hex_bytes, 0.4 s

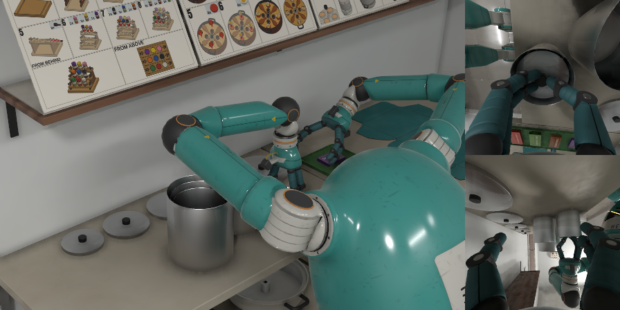R 246 989 1891, -60 57 -55, 68 0 -74, 119, tips 0 -69 146, 12 67 147, -12 67 147. L 150 999 1652, 5 100 -5, -68 7 73, 10, tips 0 15 145, 12 -11 146, -12 -14 146. Base. Camera 1110, 1 47 88, 100 -1 0

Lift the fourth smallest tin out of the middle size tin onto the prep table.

8008008008008008000FF8008008008008008008008008008027F67B0800800800FF7800800800800800800800800800800800800
